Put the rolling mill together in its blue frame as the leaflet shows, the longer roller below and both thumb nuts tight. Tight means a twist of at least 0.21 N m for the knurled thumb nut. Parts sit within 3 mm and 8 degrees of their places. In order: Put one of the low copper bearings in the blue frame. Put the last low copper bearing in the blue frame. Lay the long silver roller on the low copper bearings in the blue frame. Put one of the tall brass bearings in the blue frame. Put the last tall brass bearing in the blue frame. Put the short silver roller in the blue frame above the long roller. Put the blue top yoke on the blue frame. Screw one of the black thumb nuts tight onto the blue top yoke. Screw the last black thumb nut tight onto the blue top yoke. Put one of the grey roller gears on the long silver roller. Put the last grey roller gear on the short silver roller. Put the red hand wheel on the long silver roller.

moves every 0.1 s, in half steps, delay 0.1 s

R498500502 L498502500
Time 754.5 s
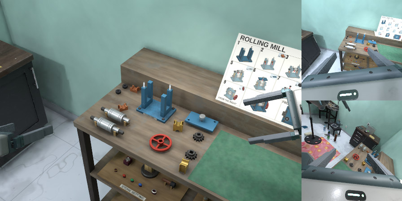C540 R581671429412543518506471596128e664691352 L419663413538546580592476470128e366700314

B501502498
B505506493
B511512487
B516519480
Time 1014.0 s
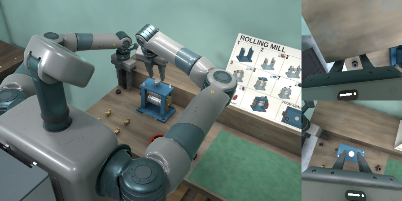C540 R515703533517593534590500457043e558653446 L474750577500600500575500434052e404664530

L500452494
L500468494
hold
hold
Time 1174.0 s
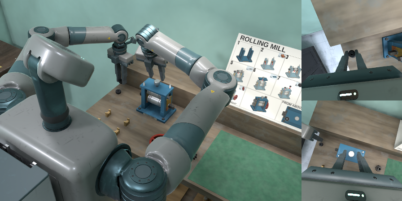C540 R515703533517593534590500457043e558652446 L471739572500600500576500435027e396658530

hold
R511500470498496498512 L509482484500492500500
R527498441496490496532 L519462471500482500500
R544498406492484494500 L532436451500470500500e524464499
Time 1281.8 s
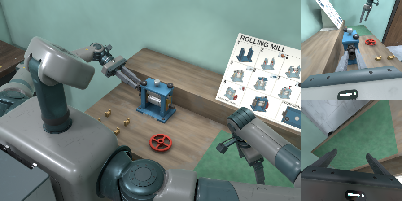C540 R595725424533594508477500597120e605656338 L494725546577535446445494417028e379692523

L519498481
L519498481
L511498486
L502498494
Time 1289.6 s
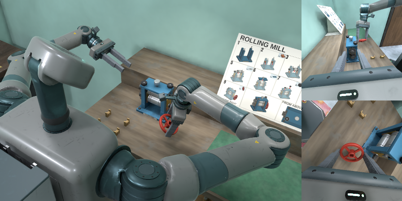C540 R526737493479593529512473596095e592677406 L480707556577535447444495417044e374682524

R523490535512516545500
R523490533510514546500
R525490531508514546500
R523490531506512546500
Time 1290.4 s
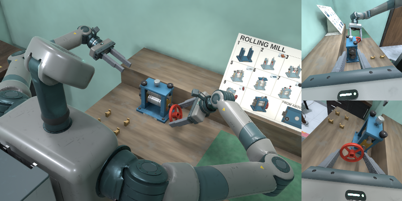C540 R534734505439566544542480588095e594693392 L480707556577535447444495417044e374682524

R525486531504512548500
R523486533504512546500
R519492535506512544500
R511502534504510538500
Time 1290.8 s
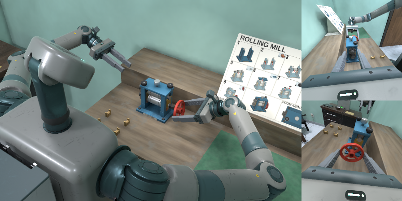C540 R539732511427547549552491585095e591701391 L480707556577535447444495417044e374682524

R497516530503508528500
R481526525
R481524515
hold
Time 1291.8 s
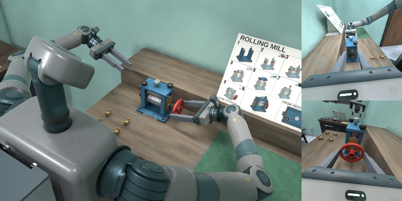C540 R537736517423535553556499583095e585711395 L480707556577535447444495417044e374682524

R492498504506500498500
R488498505508500498500
R484498507
R484500507
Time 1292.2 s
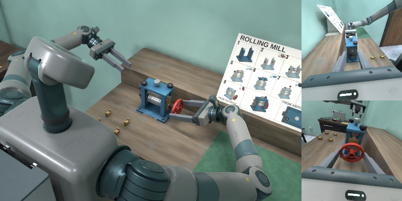C540 R536736518423534554556496583095e584711395 L480707556577535447444495417044e374682524

R482498509
R481498511
R479498511
R479498511
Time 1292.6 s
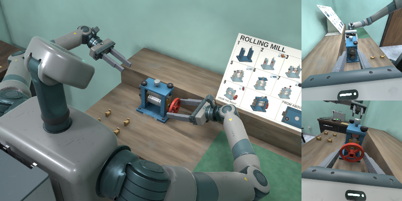C540 R533736520423533554556495583095e583712397 L480707556577535447444495417044e374682524

R479500511
R484500507
R492500502
hold
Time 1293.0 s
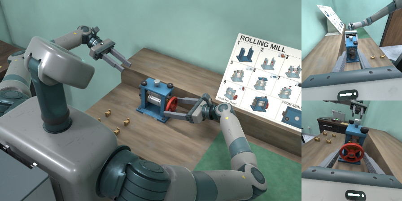C540 R530736522423533554556495583095e581712399 L480707556577535446444495417044e374682524

hold
R498500496500500500517
hold
hold
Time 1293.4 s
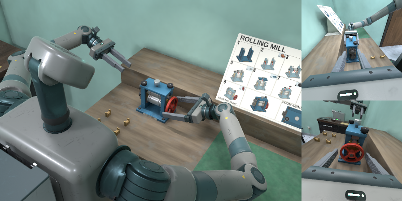C540 R530736522423533554556495583112e581712399 L480707556577535447444495417044e374682524

hold
R502498496
R515492485
R531482471
R554462458
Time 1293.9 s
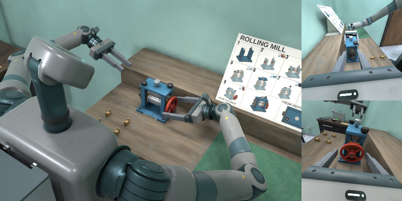C540 R530736522423533554556495583112e582712398 L480707556577535447444495417044e374682524

R566442453e535464470
R568426453
R562422455
R548430464500500500500
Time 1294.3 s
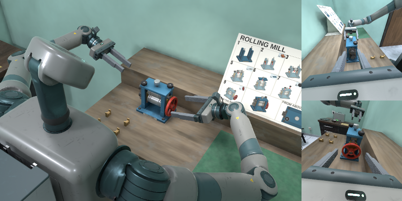C540 R539730516423533555556495582112e588707392 L480707556577535446444495417044e374682524

R533448473
R517468483
hold
hold
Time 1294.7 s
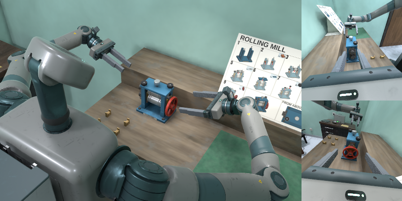C540 R547719510423533555556495582112e592702387 L480707556577535447444495417044e374682524

R500498498
hold
hold
hold
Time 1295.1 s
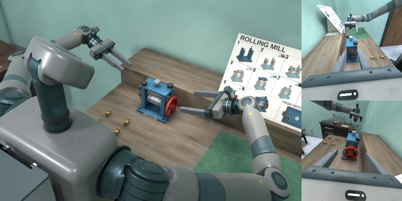C540 R547718510423533555556495583112e592702387 L480707556577535447444495417044e374682524

hold
hold
hold
hold
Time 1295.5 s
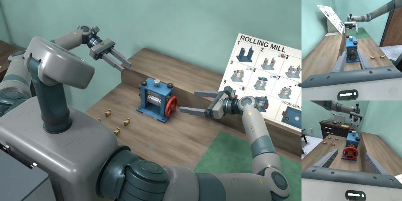C540 R547718510423533555556495583112e592702387 L480707556577535446444495417044e374682524

done
